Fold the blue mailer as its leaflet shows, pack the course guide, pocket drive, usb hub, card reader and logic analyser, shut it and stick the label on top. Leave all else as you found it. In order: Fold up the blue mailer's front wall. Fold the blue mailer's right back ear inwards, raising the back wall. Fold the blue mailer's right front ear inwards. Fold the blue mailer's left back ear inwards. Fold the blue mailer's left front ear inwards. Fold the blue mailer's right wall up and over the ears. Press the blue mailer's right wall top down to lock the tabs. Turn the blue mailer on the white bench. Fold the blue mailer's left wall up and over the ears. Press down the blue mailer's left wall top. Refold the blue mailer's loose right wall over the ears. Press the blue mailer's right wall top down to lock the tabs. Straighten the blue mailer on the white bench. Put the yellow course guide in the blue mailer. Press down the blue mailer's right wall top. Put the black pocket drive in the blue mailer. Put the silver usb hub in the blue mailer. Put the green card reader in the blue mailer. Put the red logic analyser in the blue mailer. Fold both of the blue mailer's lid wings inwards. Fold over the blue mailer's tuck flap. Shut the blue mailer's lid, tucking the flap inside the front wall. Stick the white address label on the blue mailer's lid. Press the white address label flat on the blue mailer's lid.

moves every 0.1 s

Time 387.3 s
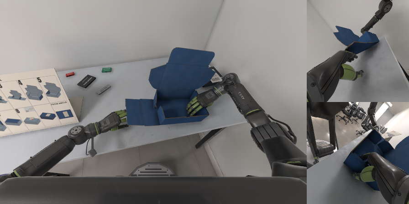C554 R564647340484598493409482462056t516539625i525608623m507613625r483608621l472602603e596596283 L463644318556576533434564461055t519463625i521394624m500391625r487393622l472396602e383600234 E500555

R500499500501501499500m499500498r501501500l499504498 Lm504501501
R500499499502502496500i499500500m499496500 Lm506504501
R500499498503503493500 Lm507506500
R500500497503504492500i499502499m499498501r501500500 Lm505505500
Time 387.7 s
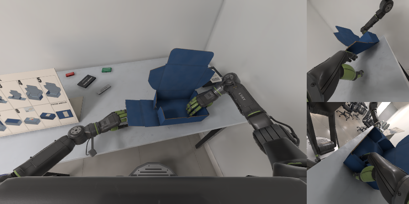C554 R564647340491599496407490464055t516539625i524608623m506612624r484609621l471605602e598597282 L463644318556576533434564461052t519463625i521394624m508397626r487393622l472396602e383600234 E500555

R500502498503504492500m499498502 Lm501502499
R500502498504504492500m498495503 Lm496497499
R500503499504504492500m497491503 Lm492493498
R500504499502503494500m496488503 Lm490490498
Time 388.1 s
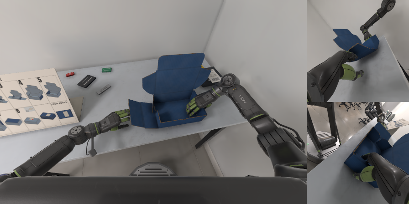C554 R564647340501600501405501469054t516539625i523606624m504610625r485609621l471605602e601597279 L463644318556576533434564461054t519463625i522394624m502394625r487393622l472396602e384600234 E500555

R501506499m496487502 Lm490490498
R501507499m499490500 Lm495493499
R502508500m500493500 Lm503498501
R502508500m502495500 Lm510505502
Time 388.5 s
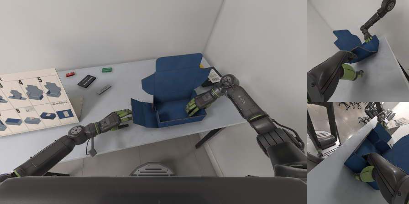C554 R564648340500600501405501470053t516539625i523606624m504608624r485609621l471605602e601597279 L463644318556576533434565461057t519463625i522394624m499388625r487393622l472396602e384600235 E500555

Rm504497501 Lm510512502
Rm504499502 Lm509513501
Rm504498503 Lm506510499
Rt499500500m503496504 Lm502503499
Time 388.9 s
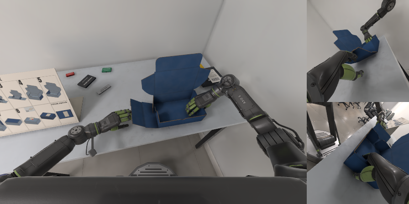C554 R564648341500600502405500470054t516539625i523606624m506609624r485609621l471605602e600597278 L463644318556576533434565461049t519463625i522395624m510403626r487393622l472396602e384600234 E500555

Rm502496504 L501498500m496493498
Rm500497503 L504496501500501500500i499500500m493488499
Rm499499502 L507493503500503500500m491485498e496496511
Rm497500500 L508492504500504500500m490487497
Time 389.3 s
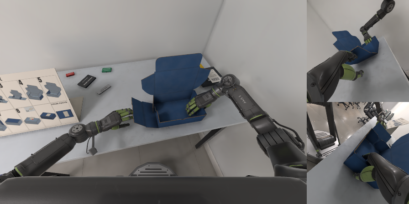C554 R564648341499600502404500470054t516539625i523606624m506609626r485609621l471605602e600597279 L465642319557576531433565463056t519463625i521395624m501390624r487393622l472396602e383600237 E500555

Rm497501499 L509491505500503500500m491490498
Rm497502498 L509492505500503500500m498497500
Rm497502498 L508492505500504500500m506506503
Rm498502499 L508493504500504500500m508509503
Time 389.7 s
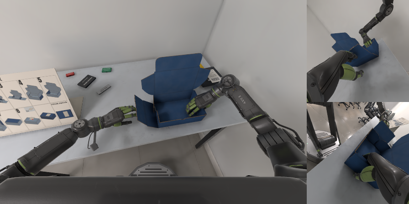C554 R564648340500600501405501470054t515539625i523607624m504610623r485609621l471605602e600597279 L468639321558576528432565467056t519463625i521395624m500389625r487393622l472396602e383599242 E500555

Rm499502501 L508493503500503500500
Ri500503499m501501502 L506495502500502500500
Ri500507497m502497504 Li500501500m501501500
R500506498i500503499m503495504 Li500504502m502503501
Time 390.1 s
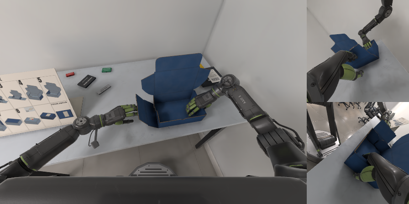C554 R564648340500600501405500470056t516539625i523611622m505610625r485609621l471605602e600597279 L470638322559576527431565468053t519463625i521396624m504394626r487393622l472396602e383599245 E500555

Ri500499500m503495504 Lm503504501
Ri500498501 Li500500501
Li500496499
Rm500498500
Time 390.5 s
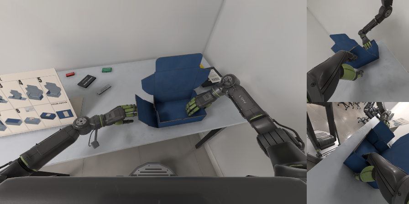C554 R564648341499600502405500470055t516539625i523609623m506609626r485609621l471605602e601597278 L470638322559576527431565468050t519463625i521397625m507398627r487393622l472396602e383599245 E500555

Rm499499499 L501500500i500495499
Rm498500497 Li500493498
L501499500i500492497
hold
